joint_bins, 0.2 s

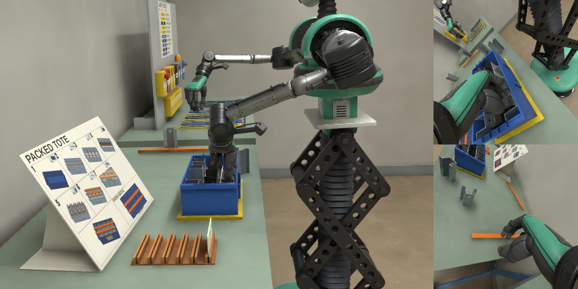R joints 46 70 -42 90 104 -68 -51, 481 -343 177, 0 0 -100, 50 87 0, 24, tips 15 27 124, 23 66 125, 6 67 125, -10 40 66, -21 40 59. L joints 52 89 -74 105 125 -62 -95, 333 348 93, 4 -2 -100, 5 100 -2, 2, tips 16 -38 124, 24 -55 125, 7 -54 125, -10 -42 56, -22 -42 51. Torso joints 357. Base. Camera 278 1549 507, 7 -97 -25, -100 -6 -4

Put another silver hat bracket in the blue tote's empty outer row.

128 128 128 128 128 128 128 64 128 128 128 128 128 128 128 128 128 128 128 128 128 128 128 128 128 128 128 128 128 128 27 128 132 129 128 123 128 127 122 128 128 128 131 128 129 129 128 128 128 128
